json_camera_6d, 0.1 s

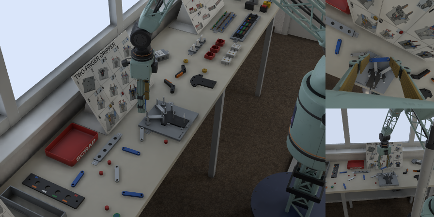R -83 -30 1903, -1 76 65, 16 -64 75, 81. Base. Camera 2105, 0 -76 -65
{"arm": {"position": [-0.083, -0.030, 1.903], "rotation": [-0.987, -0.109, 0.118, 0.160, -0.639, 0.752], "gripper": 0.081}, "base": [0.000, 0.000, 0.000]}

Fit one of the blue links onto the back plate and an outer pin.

{"arm": {"position": [-0.071, -0.021, 1.893], "rotation": [-0.978, 0.130, -0.164, -0.209, -0.633, 0.745], "gripper": 0.072}, "base": [0.000, 0.000, 0.000]}
